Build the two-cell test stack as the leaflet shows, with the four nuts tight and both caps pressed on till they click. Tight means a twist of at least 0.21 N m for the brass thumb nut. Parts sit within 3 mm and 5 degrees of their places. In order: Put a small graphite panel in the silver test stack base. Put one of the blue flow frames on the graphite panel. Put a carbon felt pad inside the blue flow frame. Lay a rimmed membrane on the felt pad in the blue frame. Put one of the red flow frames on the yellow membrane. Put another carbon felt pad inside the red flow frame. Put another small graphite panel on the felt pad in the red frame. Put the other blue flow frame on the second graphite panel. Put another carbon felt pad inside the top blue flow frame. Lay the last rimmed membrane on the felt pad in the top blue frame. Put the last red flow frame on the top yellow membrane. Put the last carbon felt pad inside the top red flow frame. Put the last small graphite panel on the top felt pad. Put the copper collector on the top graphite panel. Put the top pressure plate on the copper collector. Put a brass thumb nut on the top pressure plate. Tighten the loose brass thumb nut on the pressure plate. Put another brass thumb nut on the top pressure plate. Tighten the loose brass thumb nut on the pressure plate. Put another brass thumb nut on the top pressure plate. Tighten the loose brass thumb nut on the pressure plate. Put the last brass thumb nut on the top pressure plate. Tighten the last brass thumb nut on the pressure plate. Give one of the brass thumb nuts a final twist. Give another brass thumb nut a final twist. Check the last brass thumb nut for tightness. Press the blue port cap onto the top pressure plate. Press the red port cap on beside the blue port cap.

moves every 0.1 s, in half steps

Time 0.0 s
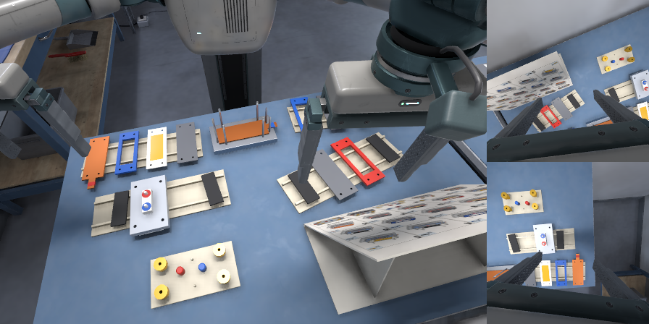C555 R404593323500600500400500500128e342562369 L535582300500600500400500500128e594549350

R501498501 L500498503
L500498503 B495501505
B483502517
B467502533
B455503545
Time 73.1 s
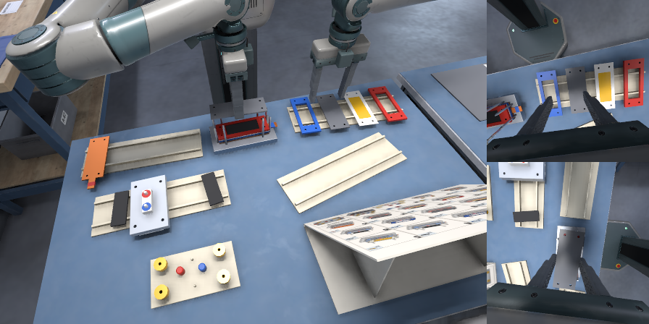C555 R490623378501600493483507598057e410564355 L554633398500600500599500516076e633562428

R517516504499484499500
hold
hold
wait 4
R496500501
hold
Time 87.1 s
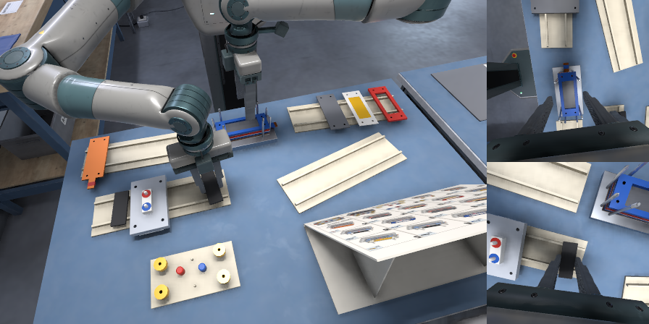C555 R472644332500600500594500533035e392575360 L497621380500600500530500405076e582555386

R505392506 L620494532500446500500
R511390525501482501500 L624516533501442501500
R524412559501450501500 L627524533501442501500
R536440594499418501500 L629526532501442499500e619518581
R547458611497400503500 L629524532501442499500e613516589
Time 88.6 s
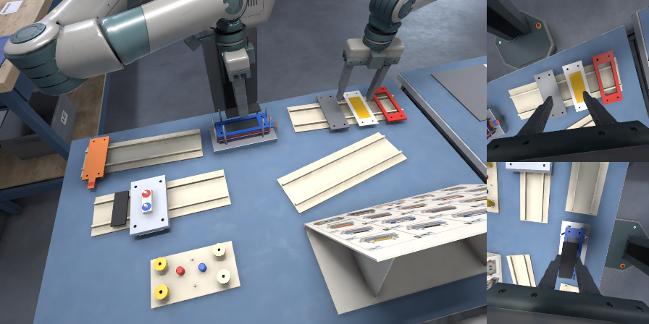C555 R493624378507599488480513597035e410565355 L577636399499600500600501503076e645564452

R498552504499498499500 L556530517500474497500
R500550503 L528518510
R501540504 L510506505499496499500
R500522503499500499500
hold
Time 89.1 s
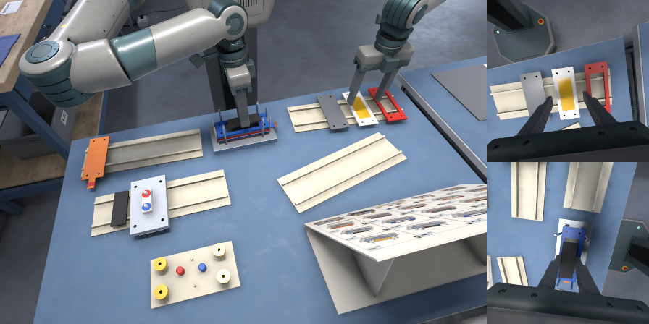C555 R493634378508599488479513597035e410572355 L585641401499600500599501514076e647566459

hold
hold
hold
L497498500
L493498498
R496498501
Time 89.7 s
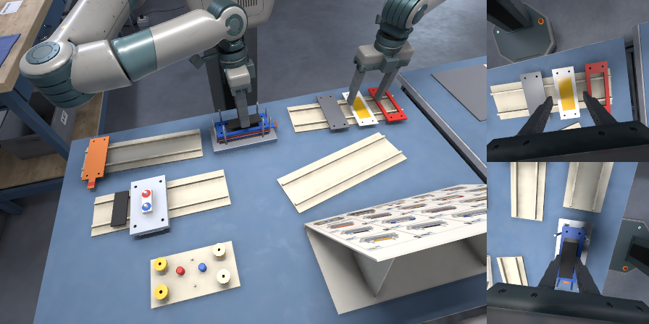C555 R493634378508599488479514597035e409572355 L584640401499600500599501514076e647566459

hold
hold
hold
R494504500
R492508497
R490510495
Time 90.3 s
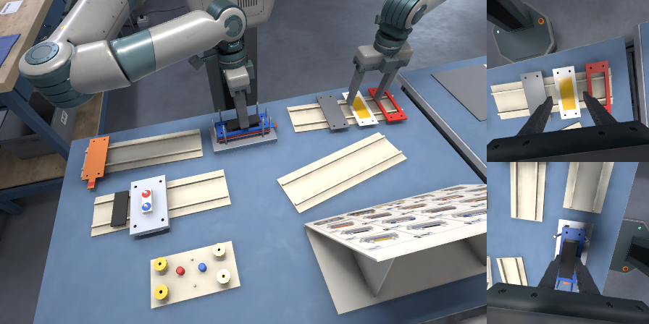C555 R493635378508599488479514597035e408573355 L584641401499600500599501514076e647566458

R492510497
R491506502
R490502507
R490502507506500503500
R493502504512498508500 L496500501
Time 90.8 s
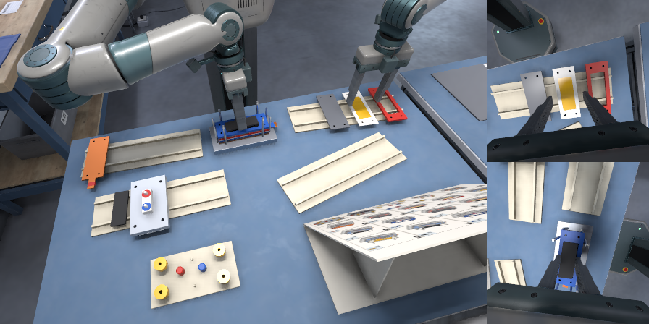C555 R491636378508599488479513597035e407574356 L584640401499600500599501514076e647566458

R496504501519500512500 L494512505
R496504501521500514500 L493528507
R497504500515500511500 L493538507
L494538503
L496526501
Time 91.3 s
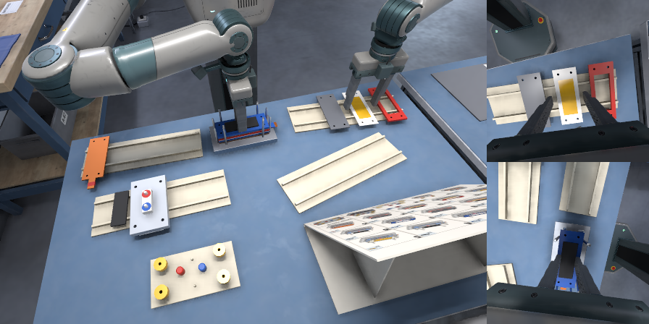C555 R491637378500600500478500598035e409574355 L583646402499600500599501514076e646569458

R496500501
hold
hold
hold
R496500501499500501514 L499498501500500500474
R496500501499500501511
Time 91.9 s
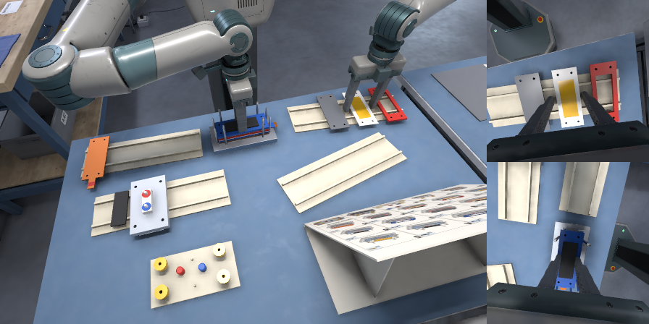C555 R491637378500600500478500598037e409574355 L583648402499600500599501514058e646570458

hold
hold
R500484500 L493486501500502500500
R501456501 L483464499500506500492
R497424497 L459442494500516500500
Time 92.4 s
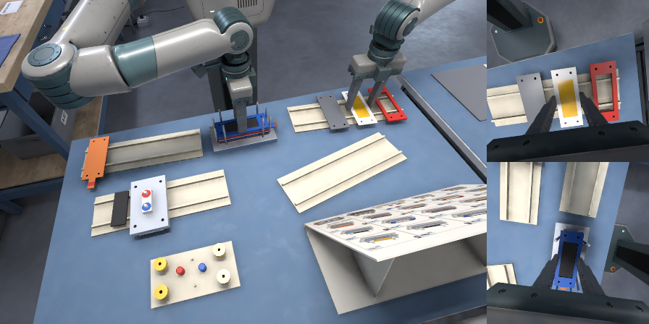C555 R491635378499600500478500598046e410572355 L582646402499600500599501513057e646569457

R488400489 L430432485500530500500
R465406473500500500540 L403432480501544499500e462474392
R435436451501500499540 L389438476501552499500e450470376
R408474437501502499540 L381444473500554497500
R394506431500502500530 L377452468499556499500
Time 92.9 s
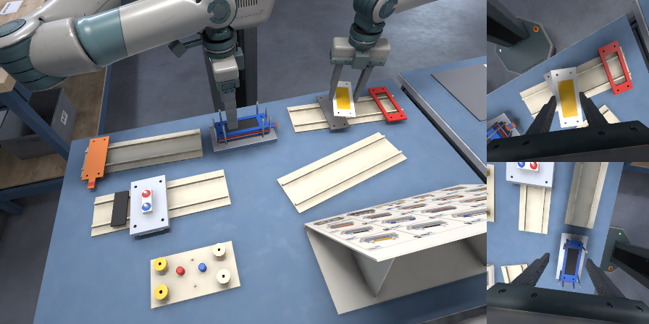C555 R482620371500600500478500598092e399563357 L564633397500600500598500482057e638563436

R390522426e386514538 L374454465499556499500
R391530421499502501500e390516543 L374456468499556499500
R391530418e399518546 L375458472499556499500
R389526419500504500500e406512548 L378458475499556499500
R391522421e414512548 L381460478499558499500
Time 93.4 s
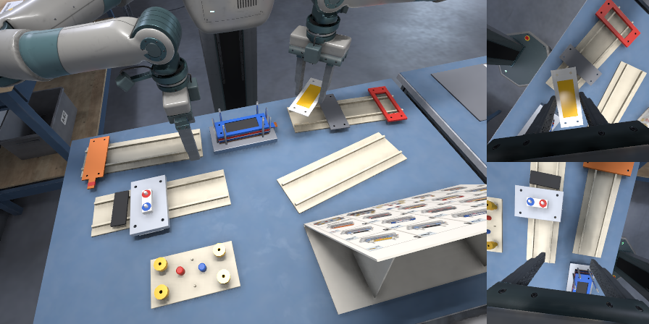C555 R459625353500600501480499598112e375566366 L537624390502600499582498443057e618557409

R392522422e427508544 L381460478497558497500
R394520421499502501500 L378458475496556498500
R395520422 L375462472497556500500
R395520422 L377470471497556500500
R398522423497502500500 L380482474497554500500e387488443
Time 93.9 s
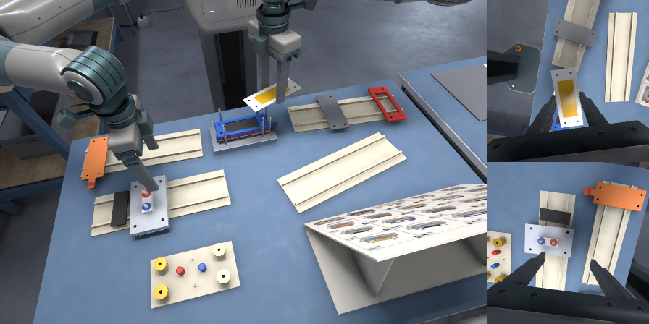C555 R436630336500600501481499598112e361568375 L511616384503600497551496414057e593552391

R402526424 L396496478496548501500e399494457
R405530427499502501500 L419508482496538501500
R415532436499502501500 L444520486496528501500
R435534451 L462532488497518500500
R458528471 L475540493499512501500
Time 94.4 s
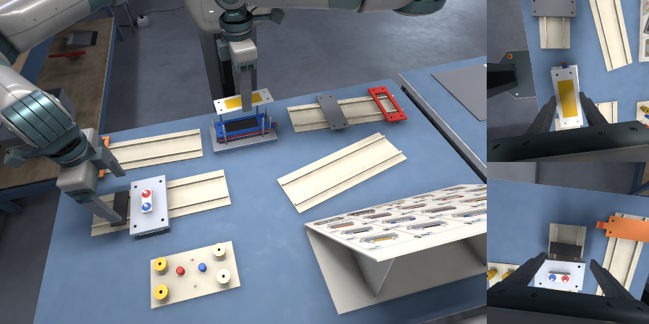C555 R416637321501600501482499598112e355570380 L493618379502600494526494404057e577552384

R478516488 L485544498499508501500
L493536501
L500522503
R501498501499502501500
L501500501
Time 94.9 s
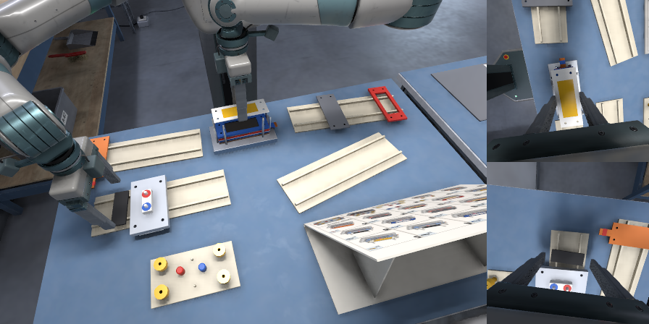C555 R413639319500600500483500598112e354571381 L491625379501600493523493403057e575557383

hold
R503498503
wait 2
R503496503 L503498503
R507496505 L506498503
hold
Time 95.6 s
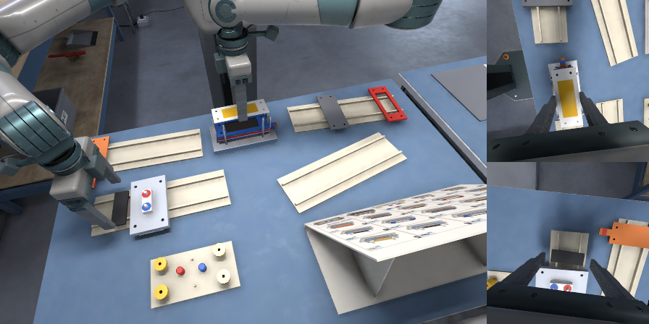C555 R413640319500600500483500599112e355571381 L491625379501600493523493403057e575557383

hold
hold
hold
L503502503
L504506502
L503508500
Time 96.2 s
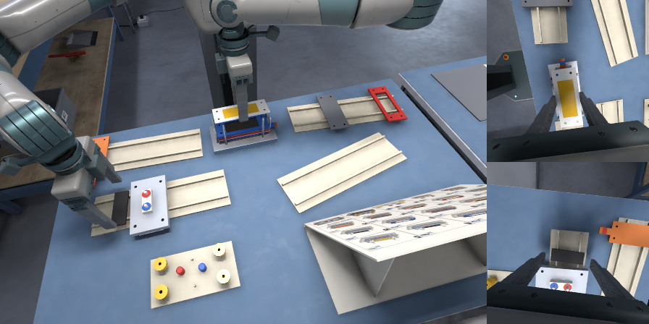C555 R414639319500600500483500599112e355571381 L492625379501600493523493403057e576557383

L501508501
L501506504
L501506504
L503508506
L503512506
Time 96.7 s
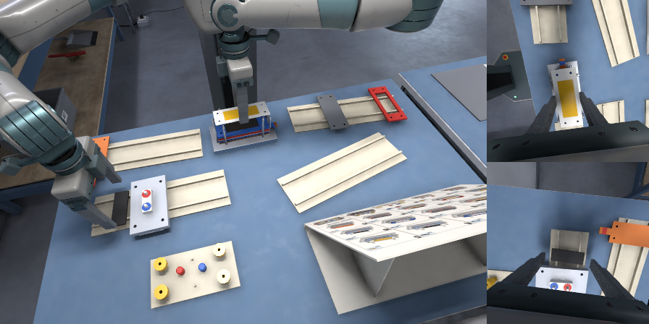C555 R414639319500600500483500599112e355571381 L492627379501600493522493403057e576559383

L501516504
L500520506
L498528504504500502500
L498534504508500503500
L500538503511500503500
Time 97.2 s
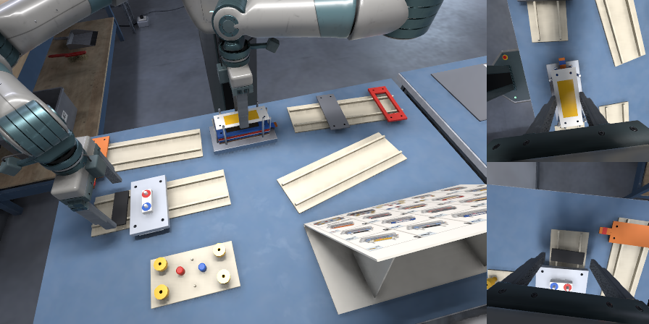C555 R414639319500600500483500599112e355571381 L492632379501600495522495403057e576562383

L500536503511500503500
L501528504
L501520504
hold
L501506504
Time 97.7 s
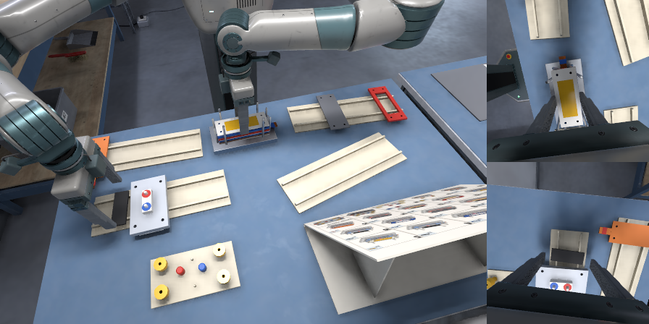C555 R414639319500600500483500599112e355571381 L492638379500600499522499402057e576567384

hold
hold
L501506504503500500515
L501506504503500500511
hold
hold
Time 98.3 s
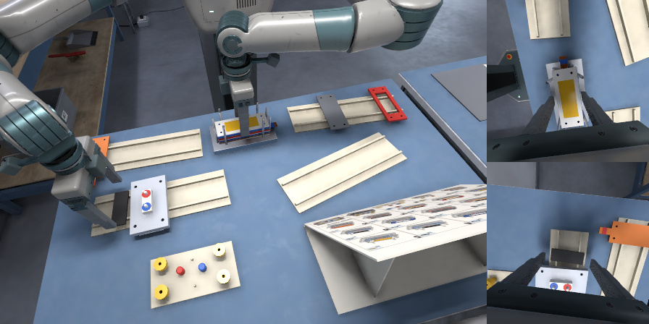C555 R414640319500600500483500599112e355571381 L492639379500600500522500402068e576568384

L501482501
L504456502
L508424503500498500500
L512398505500496500500
L533398510500486500508
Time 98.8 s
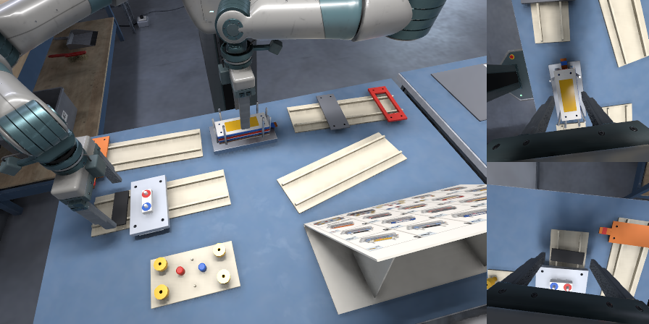C555 R414639319500600500483500599112e355571381 L493628379500600500523500403068e577561384

L566418519500474500500
L599454526500462500500
L620488532500456500500e611490554
L627510531500454500500e620502564
L627516531501454499500
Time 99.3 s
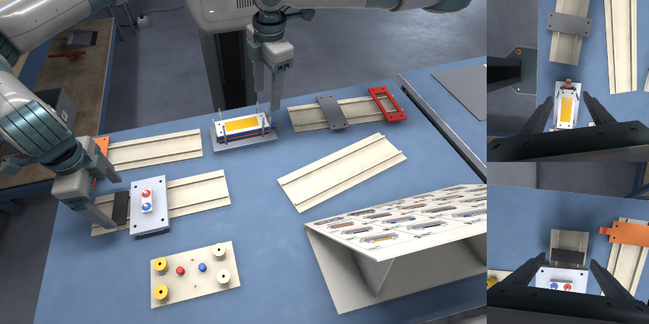C555 R414639319500600500483500599112e355571381 L512619384499600500547500412076e597555393

L627518531501454499500
L629520532501452499500
L629520532500452500500
L629520529500452500500
L627520528501452499500
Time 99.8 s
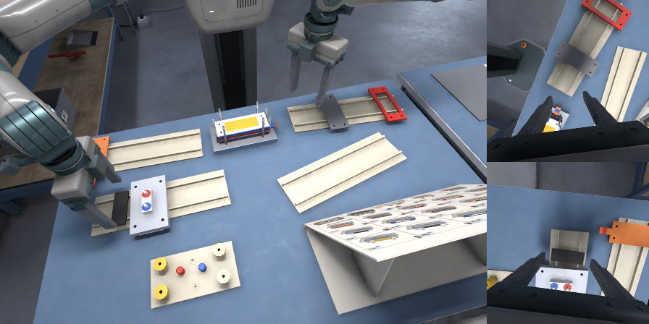C555 R414639319500600500483500599112e355571381 L539623390499600500575500434076e622558413

L627522528501452499500e590514615
L627524528501454499500e585514620
L623524529500454500500e573514623
L623524532500454500500e566514624
L626524532500452497500e557512626
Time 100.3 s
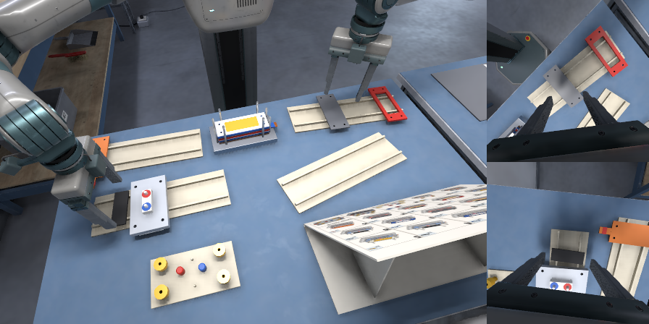C555 R414639319500600500483500599112e355571381 L566629395499600500593501464076e640562439

L630522531500452497500e551512631
L633520531500452497500e543506628
L630524531500454500500
L624530530500454500500
L606536528499460499500
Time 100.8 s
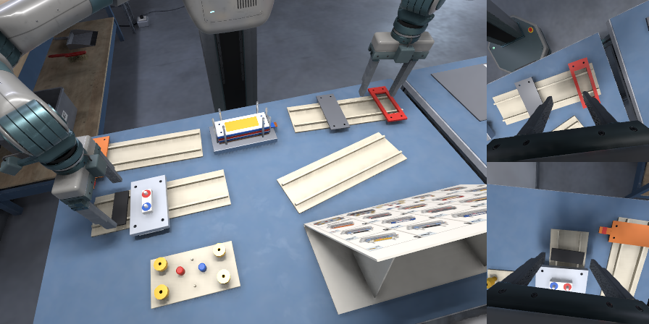C555 R414639319500600500483500599112e355571381 L594634402499600500600501499076e649564468

L582536523500468497500
L554528516500480497500
hold
hold
hold
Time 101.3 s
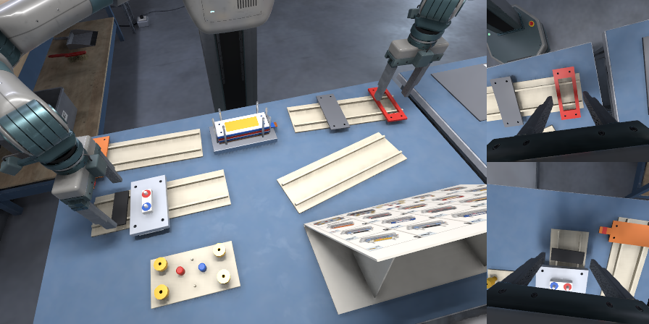C555 R414639319500600500483500599112e355571381 L606640405500600500599500514076e650565477

hold
hold
hold
L497498500
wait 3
L498516504500498500500
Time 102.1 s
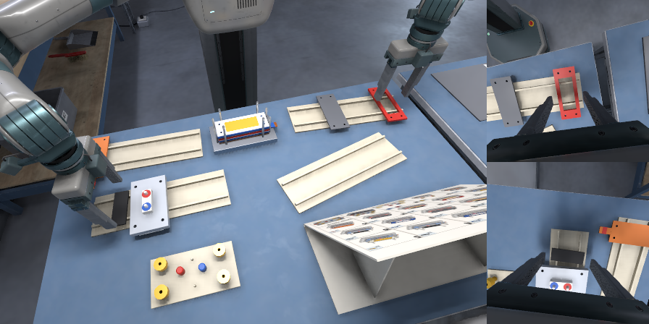C555 R414639319500600500483500599112e355571381 L606640404500600500599500514076e650565477

L497532506
L497544506
L497542503
L499528501
hold
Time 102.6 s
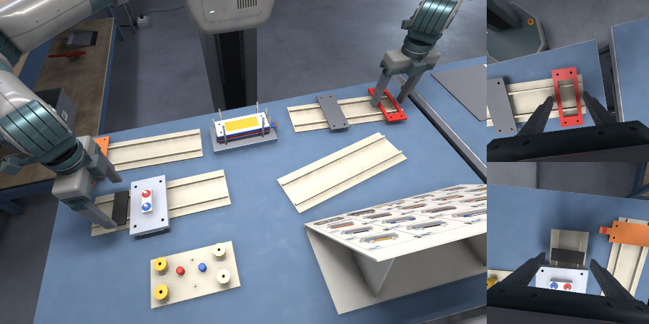C555 R414639319500600500483500599112e355571381 L605647405500600500599500515076e650567476

hold
hold
L500498503499500501471
hold
hold
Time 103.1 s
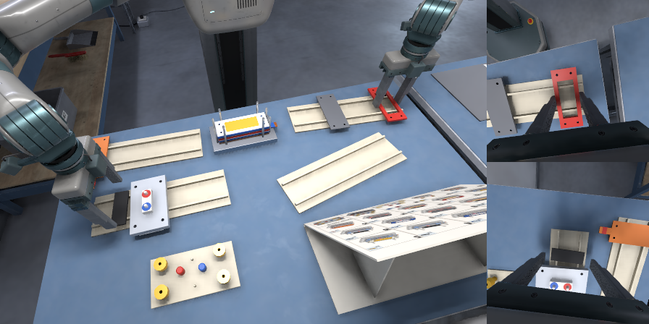C555 R414639319500600500483500599112e355571381 L605648405499600500599501515057e650567477

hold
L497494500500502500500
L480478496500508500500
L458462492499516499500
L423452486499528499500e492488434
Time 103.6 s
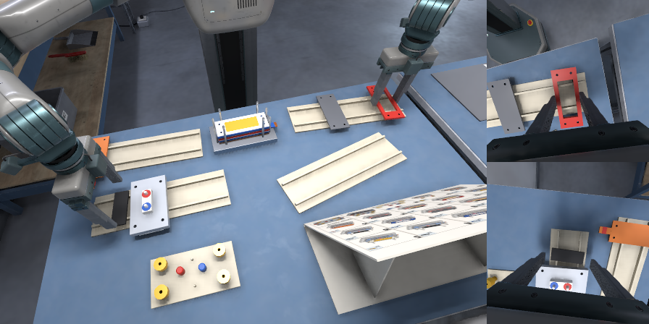C555 R414639319500600500483500599112e355571381 L601644404500600499600500509057e650567475

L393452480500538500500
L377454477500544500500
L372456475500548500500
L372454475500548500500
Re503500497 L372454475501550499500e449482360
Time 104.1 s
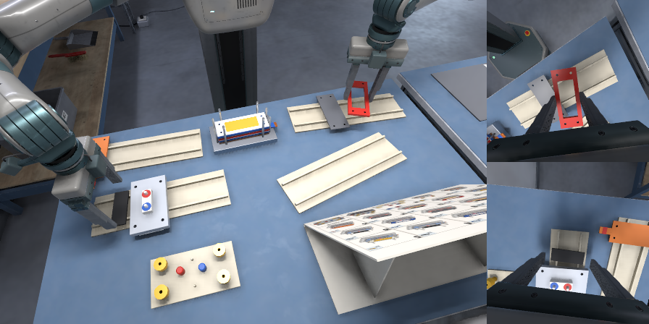C555 R414639319500600500483500599112e355571381 L575634398500600499597500476057e645565452

L370456472501548499500e438478354
L368458471499548499500e422474354
L367460472499548499500e418474361
L368460473499550499500
L370458469499550499500
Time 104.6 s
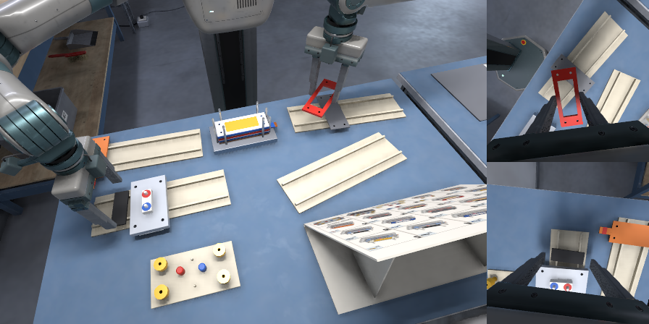C555 R414639319500600500483500599112e355571381 L547626392502600499582498442057e629559421

L370458466499548499500
L373456467497548500500
L374456471497548500500e390466408
L374458474497548500500
L372462475497548500500
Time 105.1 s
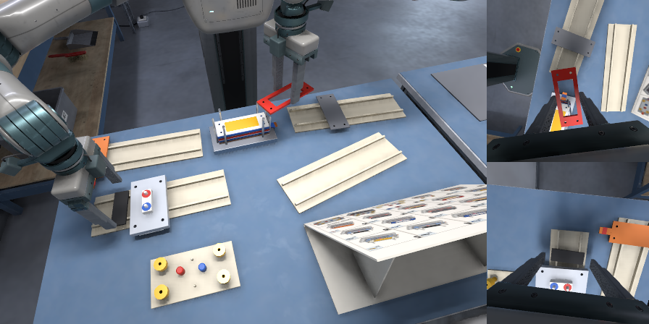C555 R414639319500600500483500599112e355571381 L520617385503600497556496417057e604552398

L372470475497548500500
L378482475497548500500
L396498478496540501500
L417512483496532501500
L441528489496522501500
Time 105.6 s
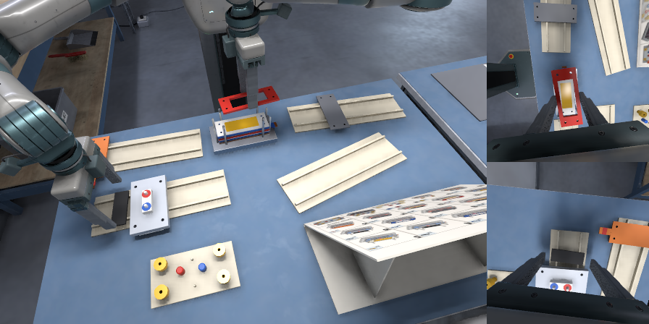C555 R414640319500600500483500599112e355571381 L496615379502600494528494404057e581551386

L459538494497516500500
L475546499
L486546499499504501500
L493532501
hold
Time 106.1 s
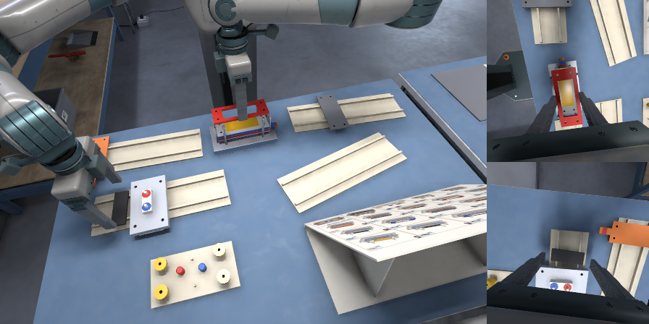C555 R414639319500600500483500599112e355571381 L491624378501600493523493403057e575557383

L501502501
hold
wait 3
L506498503
hold
hold
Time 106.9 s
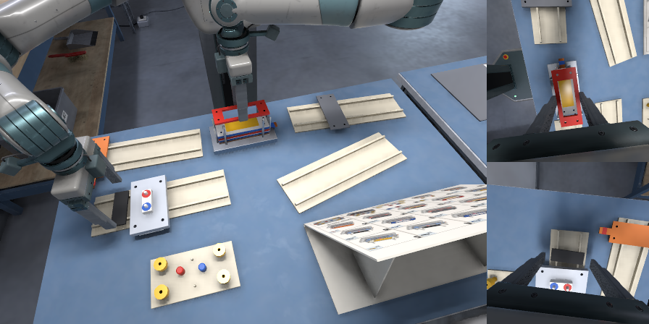C555 R414639319500600500483500599112e355571381 L492625378501600493523493403057e575557383

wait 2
L501496501
L503496503
L503498503
L504502504
L503506506
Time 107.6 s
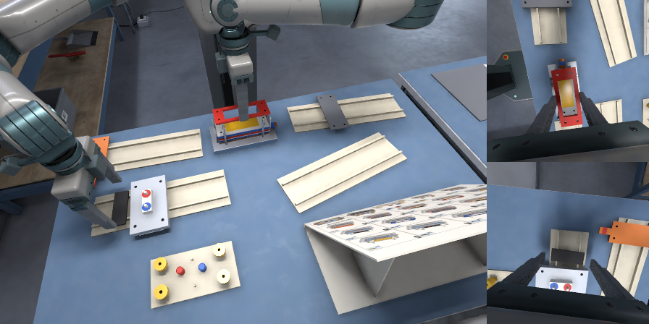C555 R414639319500600500483500599112e355571381 L492625379501600493523493403057e576557383

L503506506
L501508507
L501510504
L501516504
L501520504501500501500
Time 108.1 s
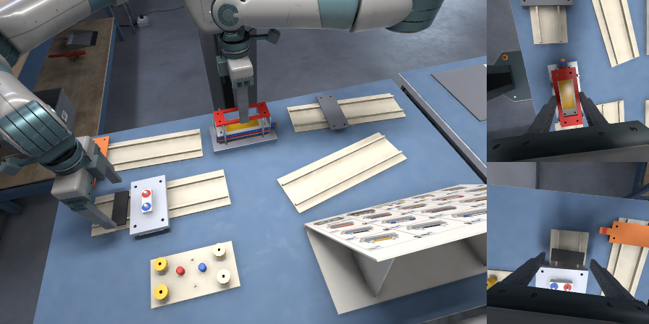C555 R414639319500600500483500599112e355571381 L492627379501600493522493403057e576559383

L501524504504500502500
R501500501 L503528503507500502500
R501512501 L503532503511500503500
R501526501 L504534504511500503500
R503534503 L504528504
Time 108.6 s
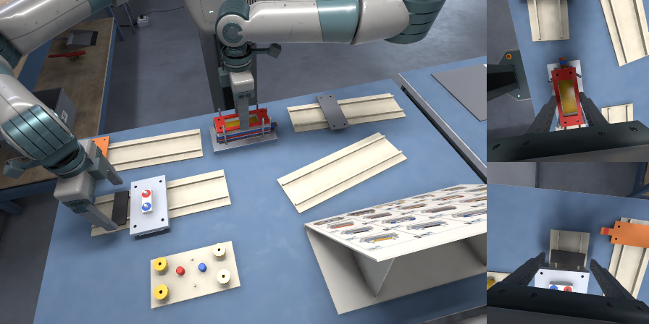C555 R414642319500600500483500599112e355572381 L492634379499600499522499403057e577564384

R501534504 L504520504504500499500
R501522504
hold
hold
hold
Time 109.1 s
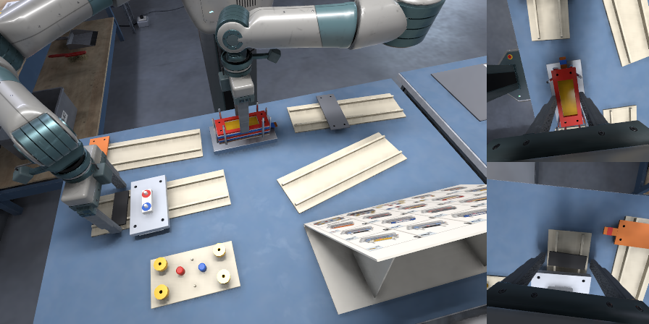C555 R414647319500600500483500599112e355574381 L492636379500600500522500402057e577566384

R501496501500500500475 L504500504500500500514
L504500504500500500511
hold
hold
R501494504 L500494503
R504470504500500500493 L500470506
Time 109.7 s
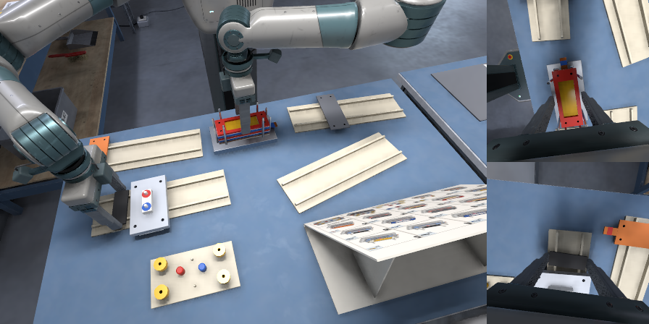C555 R414646319500600500483500599093e355574381 L492636379500600500522500403068e577566384

R508440509500502500504e504494496 L502442509500498500500e503458500
R518408516500508500500e502466496 L517410509500490500500
R530392527500516500500e505454490 L537396515500480500508
R550392541500530500500 L573420521500460500500
R571406555500540500500 L602460529500442500500
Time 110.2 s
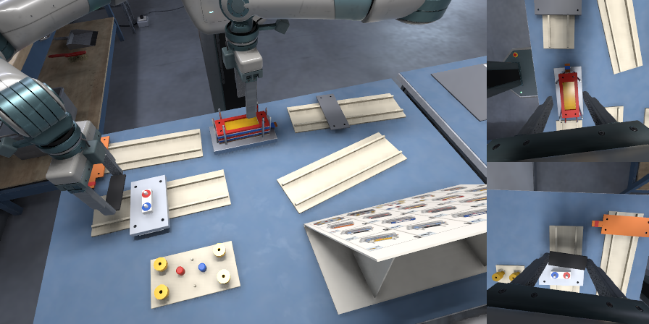C555 R418629323500600500492500600093e355567380 L497620381500600500533500406076e582555386

R590430567500550500500 L620496532500428500500e618494556
R600454574500558497500 L624520536501422501500e617504564
R606474585499562496500 L623530537500422500500e614514570
R609486588497562494500 L623532537501422499500e614520578
R610490586496562493500 L624530536501422499500
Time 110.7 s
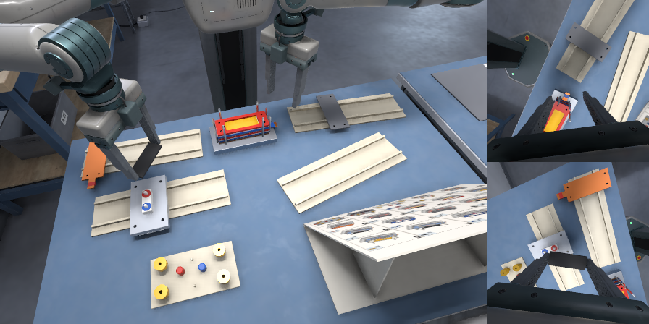C555 R439619338501600498533502594093e361562375 L523623388499600499578500437076e607556400

R610492583496562493500 L628528538501422499500
R612490582496564496500 L631526538500422500500
R613488584496564496500 L631528538500424500500
R616486584496564496500 L624538536500428500500
R616488587496564496500 L610548535501436499500e578526613
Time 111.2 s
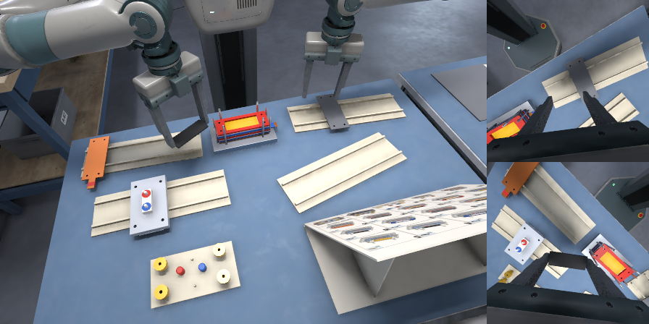C555 R463617356503600493573503569093e377561365 L551629396499600499600501490076e631562424

R613490586494564497500 L581558527501452499500
R608492583496562498500 L549558518501468499500
R595504576494556500500 L522542510
R582520566494546500500
R557534551494534500500 L500504500499498499500
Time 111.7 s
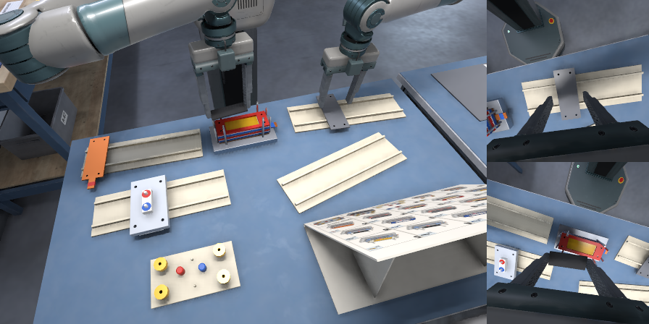C555 R486617373499599488595505531093e406559355 L562640399499600500599501514076e638567436

R536542534496522498500
R517546519496512498500
R507550510
R501550504
R501546501e497528500
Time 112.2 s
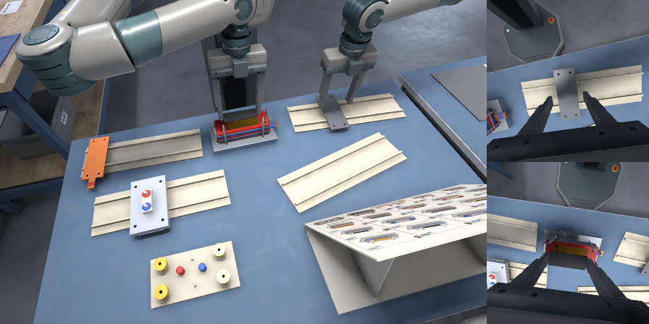C555 R491628377498599485598505522093e415565354 L562640399499600500599501515076e638567436

R500532500
R499516501
hold
hold
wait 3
R494498500 L496498501
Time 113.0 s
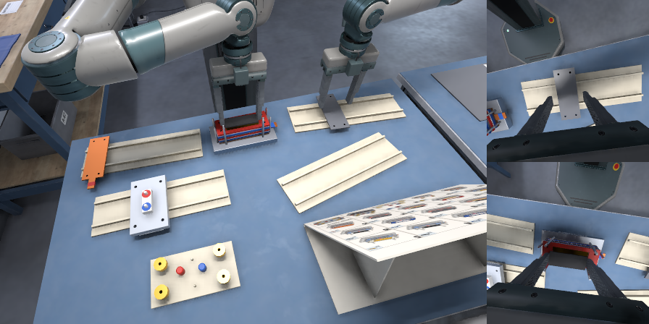C555 R491632377498599485597505522093e415567354 L562640399499600500599501514076e638567436

R493498501 L494498500
hold
L496498501
hold
hold
R500502506500502500500
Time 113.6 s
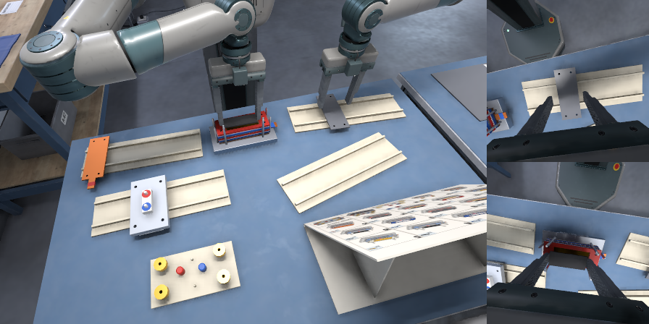C555 R490632377498599485597505522093e414567354 L562640399499600500599501514076e638567436

R502506509
R502510509
R501510507
R501508507
R504504510501500499500
